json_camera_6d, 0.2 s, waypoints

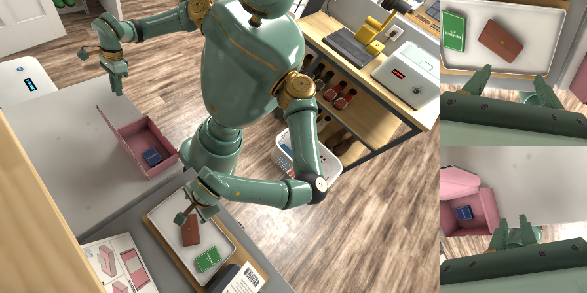R -387 -209 779, -20 74 65, -70 -57 43, 22. L -76 195 658, -24 50 83, -57 -77 29, 79. Base. Camera 785, 22 -49 -85
{"right": {"position": [-0.387, -0.209, 0.779], "rotation": [-0.684, 0.367, -0.630, -0.701, -0.569, 0.430], "gripper": 0.022}, "left": {"position": [-0.076, 0.195, 0.658], "rotation": [-0.785, 0.403, -0.471, -0.570, -0.768, 0.292], "gripper": 0.079}, "base": [0.000, 0.000, 0.000]}

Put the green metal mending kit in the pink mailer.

{"right": {"position": [-0.387, -0.210, 0.779], "rotation": [-0.684, 0.367, -0.630, -0.701, -0.569, 0.430], "gripper": 0.022}, "left": {"position": [-0.055, 0.256, 0.642], "rotation": [-0.802, 0.389, -0.453, -0.550, -0.776, 0.308], "gripper": 0.079}, "base": [0.000, 0.000, 0.000]}
